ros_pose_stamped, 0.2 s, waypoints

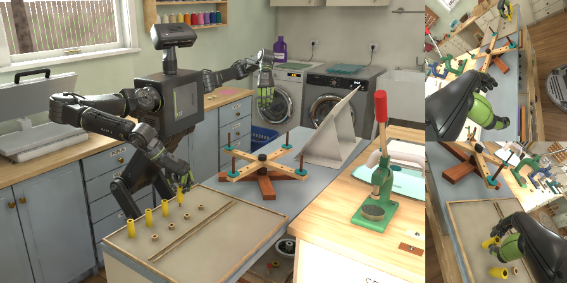R 375 -392 76, 0 0 -100, 82 57 0, 13, tips 16 34 124, 23 62 125, 6 62 125, -10 42 58, -21 41 53. L 316 289 206, -1 0 -100, -46 89 0, 72, tips 15 -3 124, 21 -90 125, 4 -90 126, -12 -91 121, -28 -93 108. Base. Camera 1088 -1209 663, -54 76 -36, 82 57 -2
right_pose: {position: {x: 0.3749, y: -0.3920, z: 0.0761}, orientation: {x: 0.462, y: 0.887, z: 0.001, w: 0.002}}
right_gripper: {position: 0.0133}
right_thumb: {thumb_x: 0.0157, thumb_y: 0.0336, thumb_z: 0.1237}
right_index: {index_x: 0.0232, index_y: 0.0615, index_z: 0.1248}
right_middle: {middle_x: 0.0060, middle_y: 0.0623, middle_z: 0.1250}
right_ring: {ring_x: -0.0097, ring_y: 0.0417, ring_z: 0.0577}
right_little: {little_x: -0.0215, little_y: 0.0410, little_z: 0.0525}
left_pose: {position: {x: 0.3164, y: 0.2891, z: 0.2057}, orientation: {x: 0.238, y: -0.971, z: 0.000, w: 0.003}}
left_gripper: {position: 0.0722}
left_thumb: {thumb_x: 0.0152, thumb_y: -0.0032, thumb_z: 0.1242}
left_index: {index_x: 0.0211, index_y: -0.0904, index_z: 0.1253}
left_middle: {middle_x: 0.0042, middle_y: -0.0903, middle_z: 0.1255}
left_ring: {ring_x: -0.0124, ring_y: -0.0914, ring_z: 0.1214}
left_little: {little_x: -0.0281, little_y: -0.0929, little_z: 0.1079}
base: {forward: 0.0000, left: 0.0000, turn_left: 0.000}

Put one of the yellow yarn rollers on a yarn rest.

right_pose: {position: {x: 0.3745, y: -0.3928, z: 0.1135}, orientation: {x: 0.458, y: 0.889, z: 0.002, w: -0.002}}
right_gripper: {position: 0.0000}
right_thumb: {thumb_x: 0.0158, thumb_y: 0.0383, thumb_z: 0.1224}
right_index: {index_x: 0.0229, index_y: 0.0596, index_z: 0.1243}
right_middle: {middle_x: 0.0059, middle_y: 0.0598, middle_z: 0.1242}
right_ring: {ring_x: -0.0098, ring_y: 0.0418, ring_z: 0.0574}
right_little: {little_x: -0.0212, little_y: 0.0410, little_z: 0.0525}
left_pose: {position: {x: 0.3166, y: 0.2893, z: 0.2055}, orientation: {x: 0.236, y: -0.972, z: 0.003, w: -0.002}}
left_gripper: {position: 0.0719}
left_thumb: {thumb_x: 0.0152, thumb_y: -0.0031, thumb_z: 0.1250}
left_index: {index_x: 0.0212, index_y: -0.0903, index_z: 0.1258}
left_middle: {middle_x: 0.0043, middle_y: -0.0904, middle_z: 0.1255}
left_ring: {ring_x: -0.0124, ring_y: -0.0911, ring_z: 0.1212}
left_little: {little_x: -0.0281, little_y: -0.0931, little_z: 0.1079}
base: {forward: -0.0006, left: 0.0000, turn_left: 0.000}
